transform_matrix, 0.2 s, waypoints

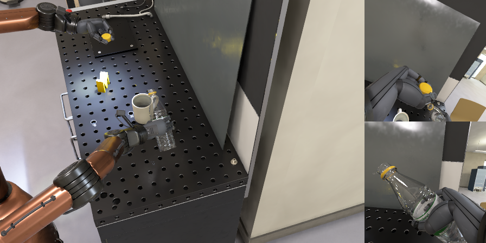R 631 218 149, 45 67 -59, 89 -32 32, 32, tips 12 11 103, 21 59 105, 2 53 106, -10 60 102. L 511 377 413, 41 -86 -29, -90 -43 0, 9, tips 13 -22 103, 14 -46 104, 5 -39 51, -8 -37 46. Camera 398 -735 1260, 20 63 -75, 95 -31 0
right matrix: -0.020 0.893 0.450 0.631 0.673 -0.320 0.667 0.218 0.740 0.316 -0.594 0.149; gripper: 0.032; thumb: 0.012 0.011 0.103; index: 0.021 0.059 0.105; middle: 0.002 0.053 0.106; ring: -0.010 0.060 0.102
left matrix: 0.127 -0.903 0.411 0.511 -0.263 -0.431 -0.863 0.377 0.956 0.002 -0.292 0.413; gripper: 0.009; thumb: 0.013 -0.022 0.103; index: 0.014 -0.046 0.104; middle: 0.005 -0.039 0.051; ring: -0.008 -0.037 0.046

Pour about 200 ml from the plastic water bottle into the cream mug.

right matrix: -0.011 0.906 0.424 0.643 0.528 -0.355 0.772 0.203 0.849 0.232 -0.474 0.171; gripper: 0.017; thumb: 0.017 0.052 0.090; index: 0.016 0.029 0.094; middle: 0.004 0.037 0.099; ring: -0.010 0.055 0.101
left matrix: 0.138 -0.866 0.481 0.515 -0.245 -0.500 -0.831 0.423 0.960 -0.003 -0.281 0.427; gripper: 0.000; thumb: 0.014 -0.049 0.092; index: 0.018 -0.025 0.093; middle: 0.005 -0.038 0.052
